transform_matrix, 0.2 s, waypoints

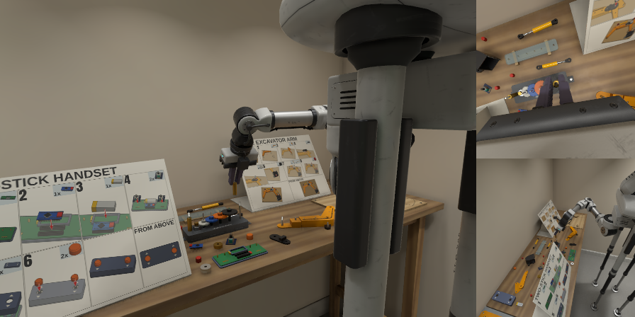R 686 50 159, 46 -3 -89, -6 -100 0, 13. Base. Camera -88 438 379, 87 -46 -17, -47 -88 -3
matrix: 0.888 -0.062 0.456 0.686 -0.055 -0.998 -0.029 0.050 0.457 0.001 -0.890 0.159; gripper: 0.013
base: 0.000 0.000 0.000

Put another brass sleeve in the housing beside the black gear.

matrix: 0.884 -0.110 0.455 0.679 -0.098 -0.994 -0.051 0.037 0.458 0.000 -0.889 0.149; gripper: 0.000
